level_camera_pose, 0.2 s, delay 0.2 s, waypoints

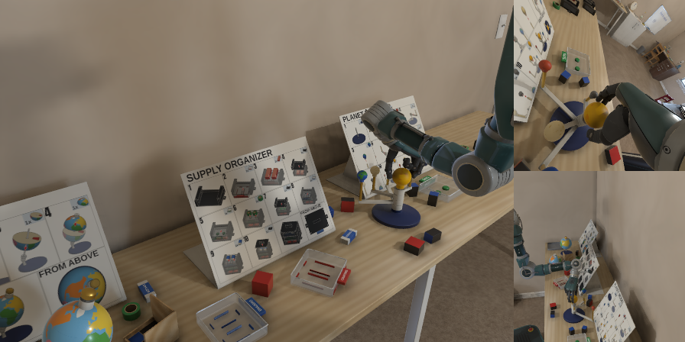R 433 556 1106, 0 100 0, 99 0 16, 59, tips 15 10 124, 24 84 125, 7 85 125, -10 40 61, -21 40 54. Base. Camera 709, -1 44 90, 100 2 0
R608639527500600500599500516059t500500500i500500500m500500500r500500500l500500500 B500500500

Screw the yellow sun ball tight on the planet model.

R608636527499600500595500531060i499499500m500499499r500500503l501500505 B499500500
